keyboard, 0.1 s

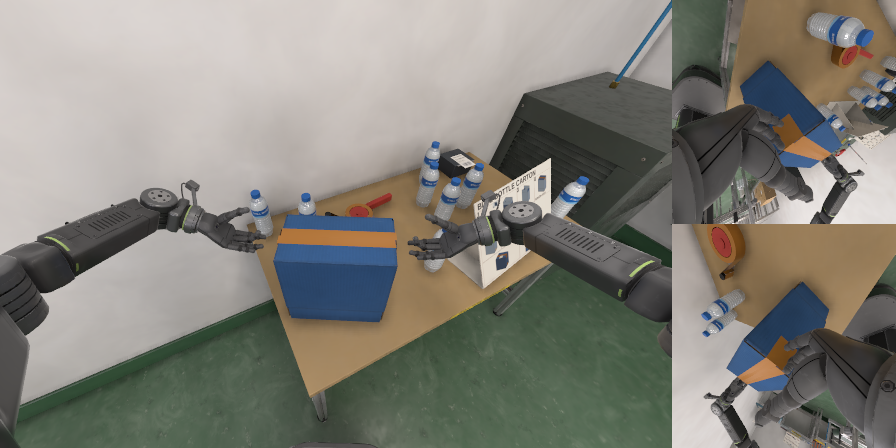R 193 468 410, -98 -18 10, -18 98 2, 70, tips 12 -11 103, 18 89 104, 3 55 105, -11 90 102, -23 88 86. L -193 468 431, 99 -17 0, -17 -99 0, 70, tips 13 10 103, 18 -89 104, 3 -55 105, -10 -90 102, -24 -88 86. Base. Head 1 47. Camera 795, 0 73 68, 100 0 0

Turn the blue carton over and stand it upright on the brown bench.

R> a3 f18 w2 L> d5 f18 w1
